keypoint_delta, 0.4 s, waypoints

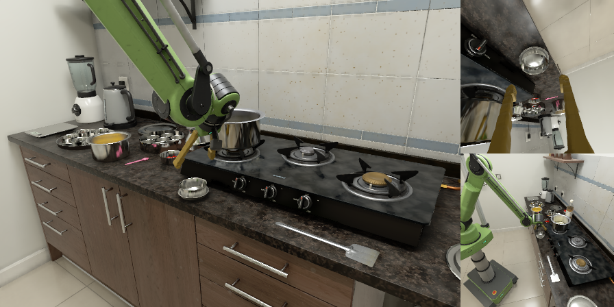R -115 342 867, -33 81 48, -83 0 -56, 96. Camera 472, -1 35 94, 100 3 0

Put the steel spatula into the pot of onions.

R564501470474524440558525479
